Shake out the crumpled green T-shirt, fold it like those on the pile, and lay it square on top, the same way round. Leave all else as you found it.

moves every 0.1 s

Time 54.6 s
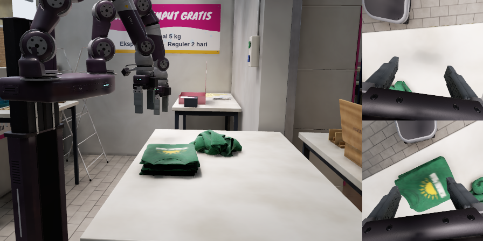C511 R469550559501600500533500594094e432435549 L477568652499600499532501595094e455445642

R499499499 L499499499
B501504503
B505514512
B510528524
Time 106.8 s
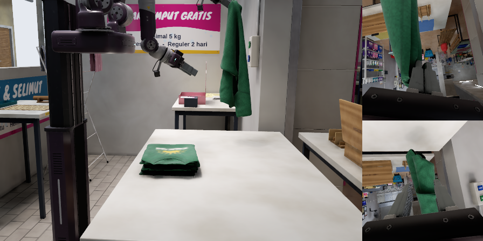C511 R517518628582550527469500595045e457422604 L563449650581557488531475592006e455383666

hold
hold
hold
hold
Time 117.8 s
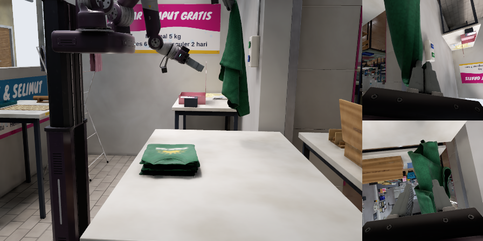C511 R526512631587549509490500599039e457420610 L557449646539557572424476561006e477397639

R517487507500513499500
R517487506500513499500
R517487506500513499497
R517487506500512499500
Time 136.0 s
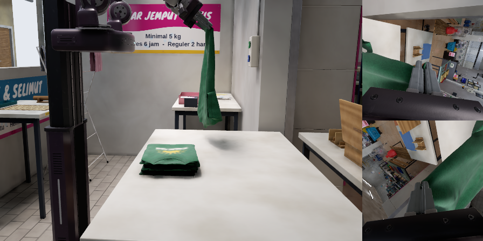C511 R532469607578557525438576519002e444383582 L537469685582557508558419489006e451378674

hold
hold
hold
hold
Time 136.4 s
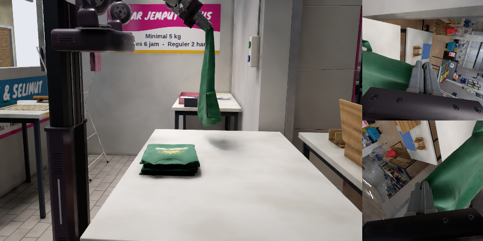C511 R532469607578557525438576519002e444383582 L537469685582557508558419489006e451378674

hold
hold
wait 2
R513490496 L514489501
R530479494e513494498 L530478502e502499500
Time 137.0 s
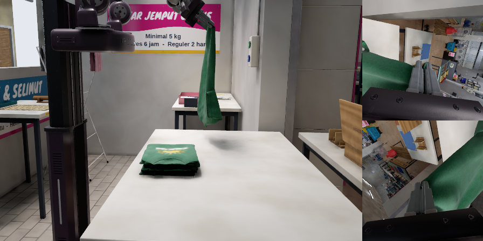C511 R533468607578557525438576519002e445383582 L539468686582557508558419489006e451378674

R550471493e511496499 L550470500e515501500
R553473494 L552472497
R504499498 L504500499
R446529503 L446530503
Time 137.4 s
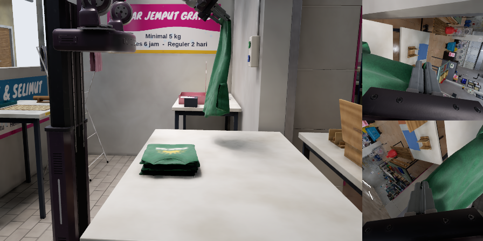C511 R546463605578558525438576519002e450383581 L552463686581558508559420489006e456379674

R458515501 L459515502
R522478498 L522476497
R544475497 L544474496
R495514499 L495514500
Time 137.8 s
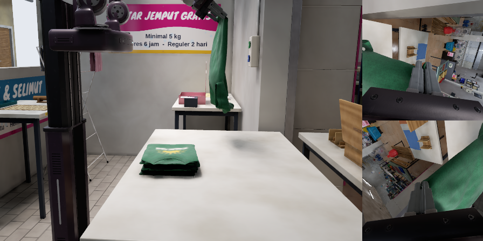C511 R546460605578557525438576519002e450383582 L552460685582557508558419489006e456379674

R458530502 L458532503
R492499499 L491498500
R539468497 L539466496
R518488498 L518487498
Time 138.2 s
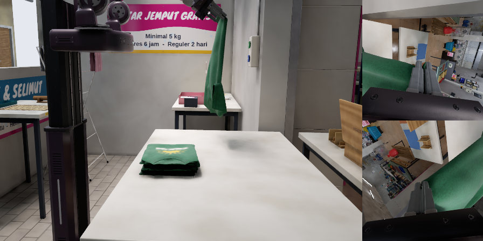C511 R547458605578557525438576519002e449383581 L554458685582556508557419489006e455379674

R463528501 L463529503
R445531502 L445533503
R459515501 L459514501
R482504501 L481503500
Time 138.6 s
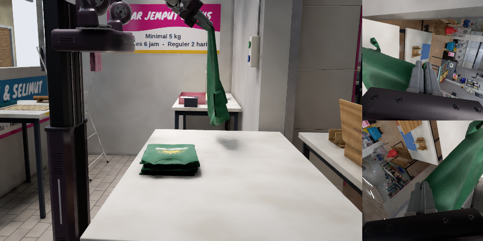C511 R531469606579556525439577519002e440386581 L537468686582557508557419489006e450379675

R497503500 L496503500
hold
hold
hold
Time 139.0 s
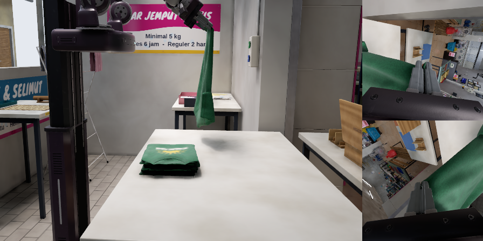C511 R532470606578557525438576519002e440386581 L538469686582557508558419489006e450379675

hold
hold
hold
R498499500
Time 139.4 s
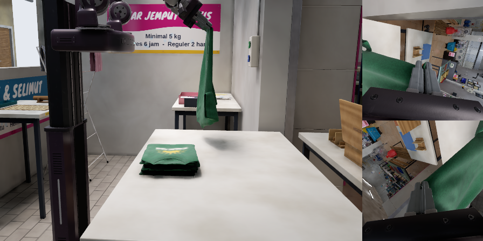C511 R531469606578557525438576519002e440386581 L537469686582557508558419489006e450379675

L499499499
hold
hold
L498499500
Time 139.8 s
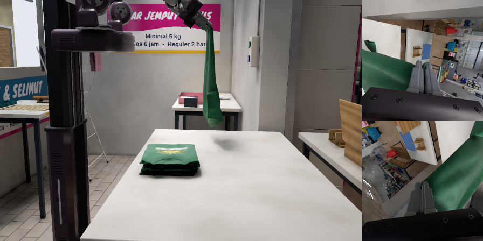C511 R531469606578557525438576519002e440386581 L537469686582557508558419489006e450379675

hold
R498499500
hold
hold
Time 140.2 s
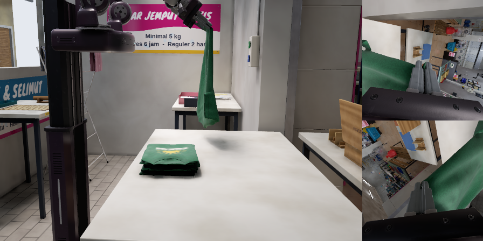C511 R531469606578557525438576519002e440386581 L537469686582557508558419489006e450379675

hold
hold
hold
hold
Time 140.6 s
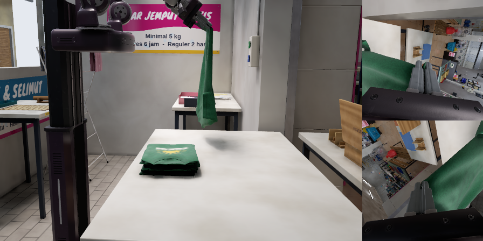C511 R531469606578557525438576519002e440386581 L537469686582557508558419489006e450379675

hold
hold
hold
hold
